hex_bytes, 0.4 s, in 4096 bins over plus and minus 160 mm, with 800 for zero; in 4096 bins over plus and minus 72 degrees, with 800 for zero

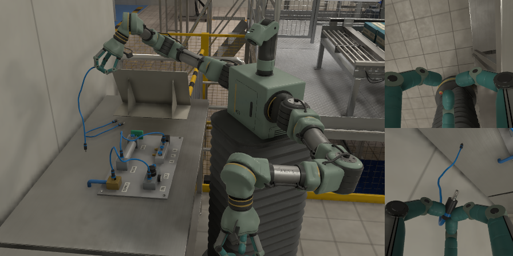R -385 508 1508, -55 81 -20, 23 -8 -97, 7, tips 0 -14 132, 4 9 132, -8 9 131. L 124 724 687, 4 99 -17, -97 0 -24, 23, tips 0 19 132, 17 -10 133, -16 -10 133. Base. Camera 912, 0 46 89, 100 0 0

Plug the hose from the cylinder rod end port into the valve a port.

8007DD8097FD800802F868008008008008008008008008007E98077EF800800800D738008008008008008008008008007EA8C17A4
